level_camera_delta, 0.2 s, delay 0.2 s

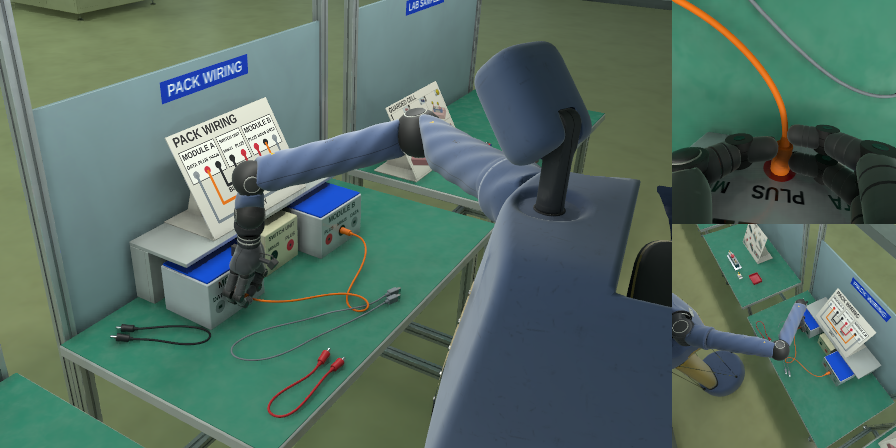R -230 1071 1584, -8 99 6, -49 1 -87, 9, tips 0 -17 159, 15 12 160, -15 16 161. Base. Camera 1124, 0 47 88, 100 -1 0

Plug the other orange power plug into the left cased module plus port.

R523459484500500500526t500488500i500515501m500512500 B500500500
